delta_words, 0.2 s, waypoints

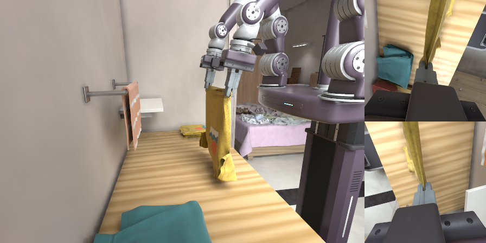R 110 77 860, -20 98 -7, -97 -21 -14, 3. L 147 77 620, -22 98 2, 97 21 15, 3. Base. Camera 1212, -1 26 96, 100 3 0

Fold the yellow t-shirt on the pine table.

R right 12 up 27 away 2 tipleft 1 close 3 L right 12 up 27 away 1 tipleft 1 close 1 B500500500
